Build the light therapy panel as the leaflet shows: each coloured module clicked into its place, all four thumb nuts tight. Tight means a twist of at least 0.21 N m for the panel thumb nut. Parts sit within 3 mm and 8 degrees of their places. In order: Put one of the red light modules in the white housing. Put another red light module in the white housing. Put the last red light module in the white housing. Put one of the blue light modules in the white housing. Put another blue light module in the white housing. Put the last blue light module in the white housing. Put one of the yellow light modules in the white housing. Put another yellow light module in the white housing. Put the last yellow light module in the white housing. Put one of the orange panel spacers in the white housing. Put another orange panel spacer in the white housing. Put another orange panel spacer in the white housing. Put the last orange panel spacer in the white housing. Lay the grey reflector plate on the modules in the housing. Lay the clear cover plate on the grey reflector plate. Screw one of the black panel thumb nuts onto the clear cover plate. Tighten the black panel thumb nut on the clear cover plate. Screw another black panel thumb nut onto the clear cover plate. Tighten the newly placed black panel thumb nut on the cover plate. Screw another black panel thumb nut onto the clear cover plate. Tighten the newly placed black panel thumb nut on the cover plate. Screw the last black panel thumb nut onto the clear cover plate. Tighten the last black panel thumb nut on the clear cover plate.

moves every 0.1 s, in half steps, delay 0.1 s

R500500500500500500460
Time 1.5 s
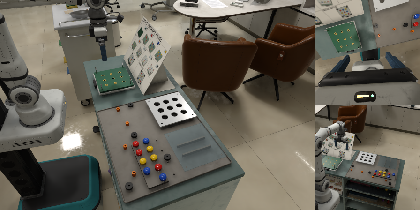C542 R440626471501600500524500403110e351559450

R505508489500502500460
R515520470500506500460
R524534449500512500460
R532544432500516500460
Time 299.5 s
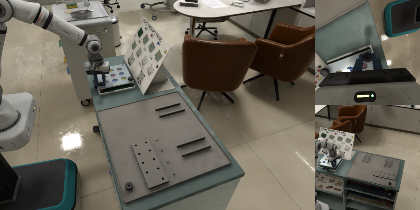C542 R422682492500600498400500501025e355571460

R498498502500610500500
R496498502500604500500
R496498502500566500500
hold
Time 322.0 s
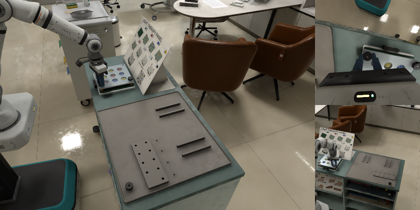C542 R424680494499600499440500580025e355571460

hold
R500502500500500500514
R500502500500500500511
hold
hold
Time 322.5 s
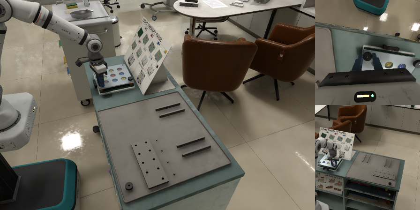C542 R424680494499600499440500580033e355571460

R500500500500476498500
R498500500500434498500
R498500500500404500500
R498500500500396500500
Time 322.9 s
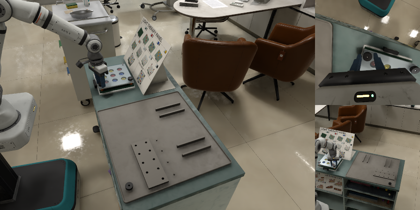C542 R423681494500600499424501564036e354571460

R500500500500396500500
R500498500500396500500
R500498500500396500500
R500498498500396500500
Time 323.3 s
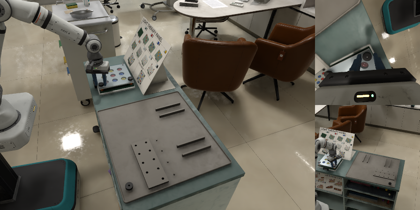C542 R421681492501600499400501492036e354570460

R500500500500396500500
R502500500500396500500
R502500502500396500500
R500500500500396500500
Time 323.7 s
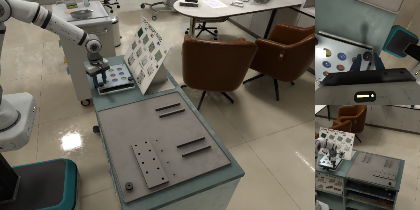C542 R422681488502600500436501424036e354570459

R498500500500396500500
R498500500500396500500
R498498500498396500500
R500498500498396500500
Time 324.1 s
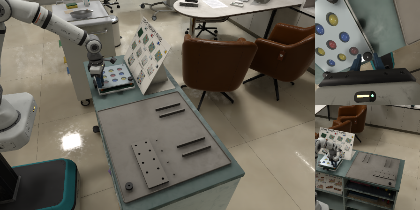C542 R424681486502600501508501400036e354570459

R500498500500396500500
R500500500500396500500
R500500498500396500500
R498500500500396500500
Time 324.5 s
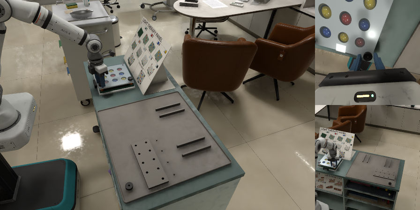C542 R427680487501600501576500435036e354571459

R498500500500420500500
R500500500500462500500
R500500500500490500500
hold
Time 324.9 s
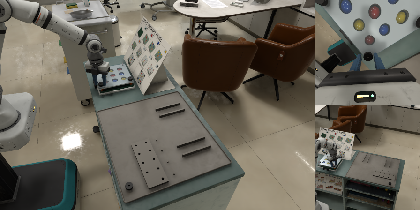C542 R429680488500600501599500486036e354571460

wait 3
R500500500
hold
hold
R500500500500500500464
hold
hold
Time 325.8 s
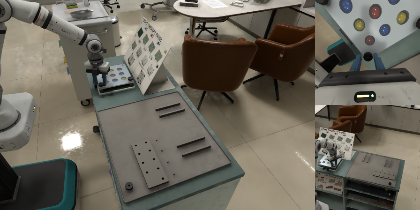C542 R429681489500600501599500486036e354571460

hold
hold
hold
R498500500500524500500
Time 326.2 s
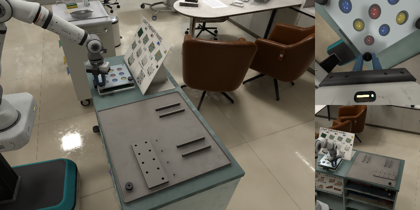C542 R429681488500600502599500486025e355571460

R498500500500564500500
R500500500500594500500
R500500500500602500500
R500500500500604500500
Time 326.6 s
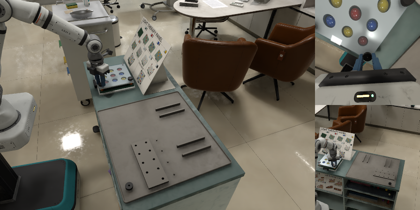C542 R428681487501600501580500440025e355571460

R500500502500604500500
R498500502500604500500
R498500502500602500500
R498500502500602500500
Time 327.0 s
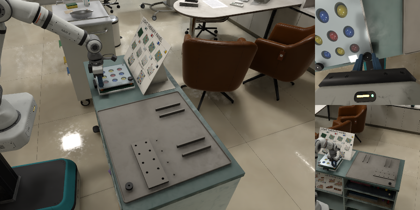C542 R425681486502600500514500401025e354571460

R498500502502604500500
R498500502502604500500
R498502502500604500500
R498502504500604500500
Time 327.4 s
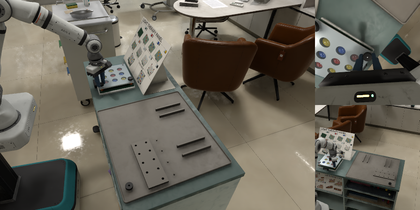C542 R422681488501600499441500419025e354571460

R498502504502602500500
R501502506502602500500
R500502504502604500500
R500502504500598500500
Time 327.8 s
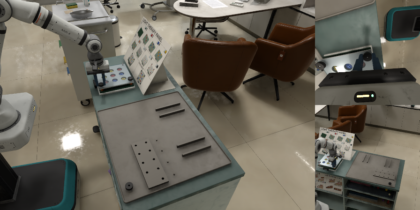C542 R421681491500600498401500484025e354571460

R500502504500586500500
R500502504502572500500
R500502504502558498500
R500502504500540498500
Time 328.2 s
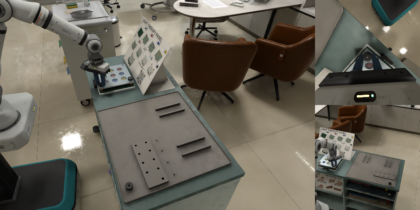C542 R423681493499600498409500542026e355571460

R498502502500520500500
R498502500
hold
hold
R498502500500500502519
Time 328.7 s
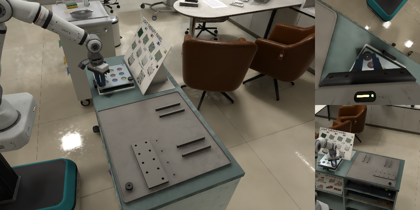C542 R423681494500600498415501553027e354571460

hold
hold
hold
hold
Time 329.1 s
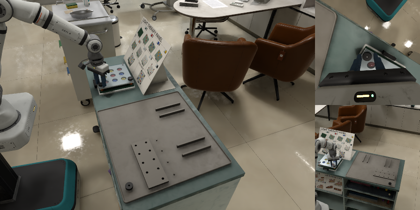C542 R423681494499600498415500553040e355571460

hold
R500484496
R503458492500496500500
R509450471500484498500
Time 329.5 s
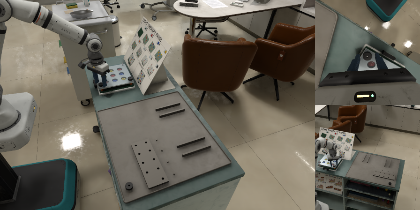C542 R423679494499600498415500553046e354571460

R517464440500466500500
R528482414500450500500
R535494403500442500500
R536500399500438500500
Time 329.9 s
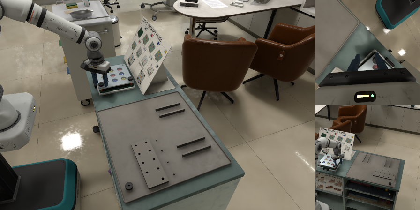C542 R427672479500600499404501527046e352568454

R536504395500436500500
R538506395500436500500
R538508395498436500500
R538510395498436500500
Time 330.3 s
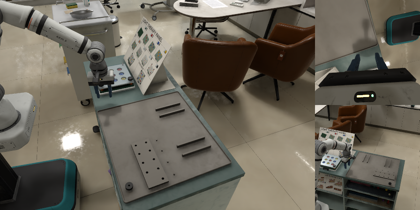C542 R434673454500600499402500479046e356570446

R538510395498436500500
R538508395500436498500
R538504397500436498500
R538502397498436500500
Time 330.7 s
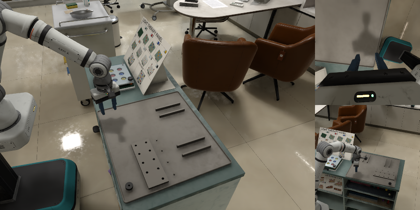C542 R443675429501600500423501436046e363573438

R538504397498436500500
R538506395500436500500
R537504391500436498500
R538504393498438498500
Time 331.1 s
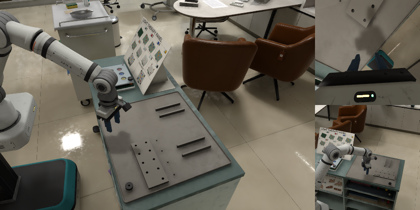C542 R452676404501600501461501408046e371580428

R534504397498438500500
R534504399500436500500
R536504399500436498500
R538506395498436498500
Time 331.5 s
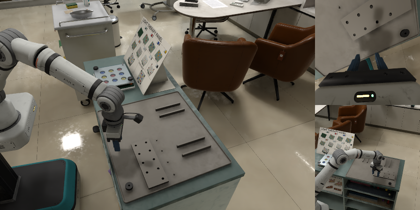C542 R462676381501600501508501400046e379589417

R537510391498436500500
R536510395500440500500
R531504408500446498500
R524508429498458498500
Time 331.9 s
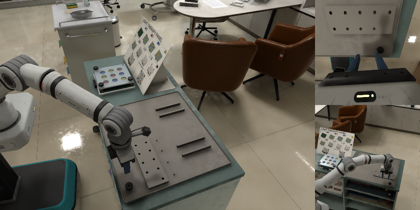C542 R473678356501600502556501417046e390610401

R517520454498472500500
R509522475500484500500
R503510492
R500500498
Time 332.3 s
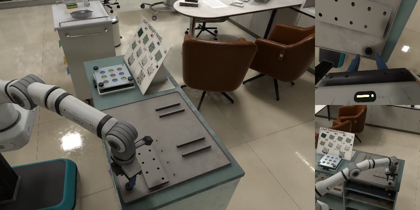C542 R476682349500600502567501426046e393620397

hold
hold
R500520500
R500540500
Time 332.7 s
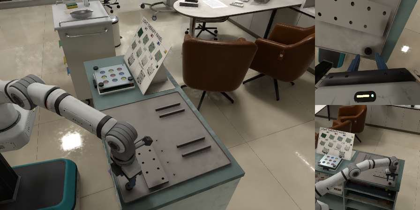C542 R476683349501600502567501426046e393620397

R502546500
R502540500
R500528500
R500518500500500500460
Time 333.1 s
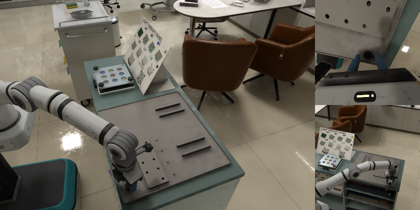C542 R476692349501600502567501426046e394622397

R500506500500500500460
R500500502500500500460
hold
R500500500500500500464
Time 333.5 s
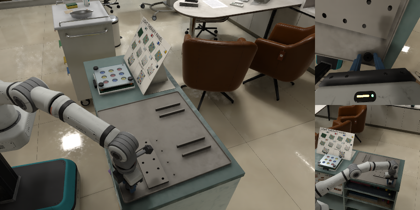C542 R476693349501600502567501426032e394622397

hold
R500496500
R500474500
R500446500
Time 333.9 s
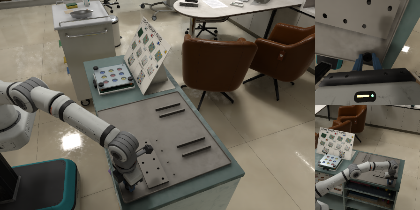C542 R476692349500600502567501426026e394622397

R498418504500496500500
R498406514500492500500
R497416545500480500500
R493440577500468500500
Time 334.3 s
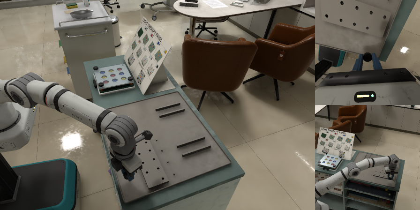C542 R476674352501600502570501429026e393618398

R487470598500460500500
R484492605500456500500
R484500605500454500500
R484498607500452500500
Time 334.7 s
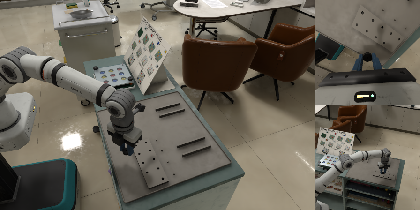C542 R475669374500600501589500454026e387601409

R486498606500454500500
R487498608500454500500
R485496611502454502500
R483492613502454502500
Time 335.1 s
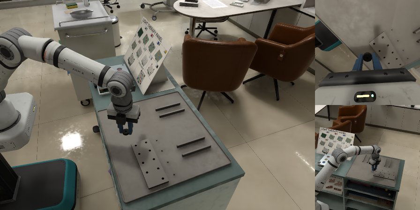C542 R472669398500600501599500488026e382590422

R485496611500454500500
R485500609500454500500
R486500606502454500500
R486500604502454500500
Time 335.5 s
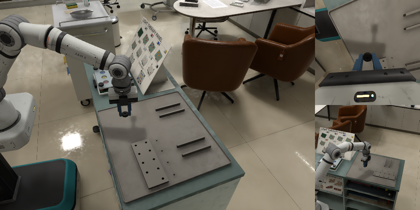C542 R469668427499600501596500527026e377583435

R484502605500454500500
R484502605500454500500
R482502607500454500500
R482500607502456502500
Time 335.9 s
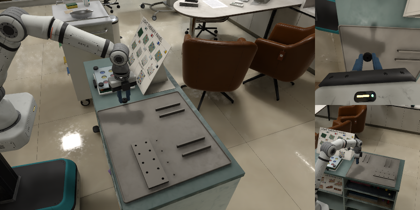C542 R466669448499600500584500555026e374581443

R480498607502454502500
R480496605502454500500
R480500605500454500500
R482502607500454500500
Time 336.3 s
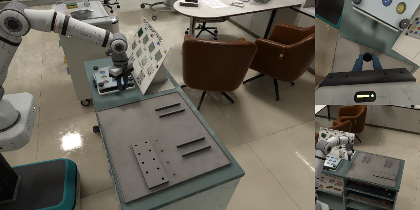C542 R461668473499600500560501580026e372580452

R485504609502454500500
R485502609502454500500
R486502606500454500500
R488502604500456500500
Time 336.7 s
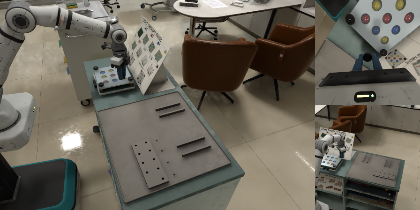C542 R457669497498600500528501596026e372582462

R486502604502456500500
R484500607502454500500
R483500609500454500500
R482502607500454500500
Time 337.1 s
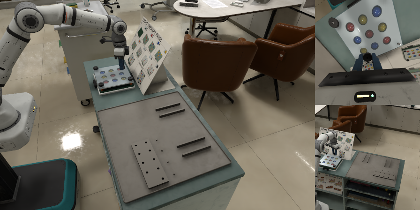C542 R452670524499600499490501599026e373588476

R482502603502456500500
R485500596502458500500
R489500578500468500500
R494500555500478500500
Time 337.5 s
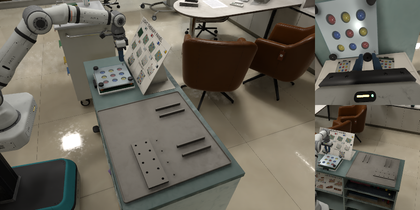C542 R447670543499600499462501593026e373593485

R497498527502488500500
hold
hold
hold
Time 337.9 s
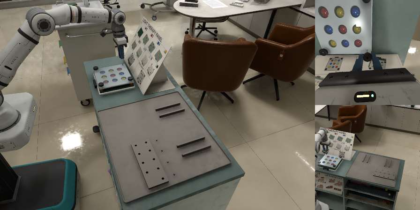C542 R447670548499600499456500590026e374597489

R502516500
R504530500
R502532500
R500524500
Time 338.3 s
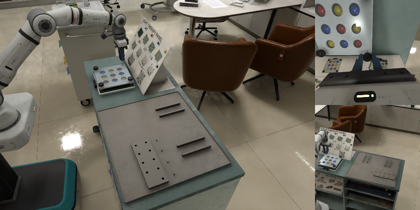C542 R447674548499600499456500590026e375598489

R500514500
R500512500
R500514498
R500516498
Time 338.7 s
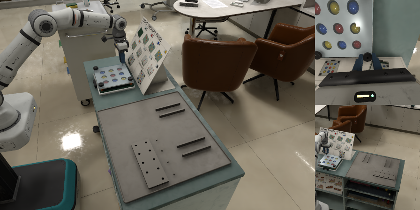C542 R447678548499600499456500590026e375599490

R500516500
R500514500
R500508500
hold
